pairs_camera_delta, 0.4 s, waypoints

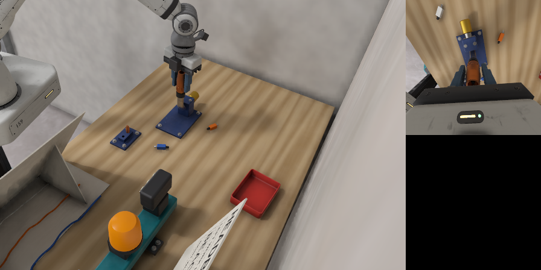R -69 -159 1144, -9 71 70, 79 48 -38, 38. Base. Camera 852, 8 -71 -70

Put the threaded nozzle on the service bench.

position x=+0 y=+0 z=+0 rotation rx=-0.9 ry=+6.1 rz=+5.5 grip=-38 | base forward=+0 left=+0 turn_left=+0.0
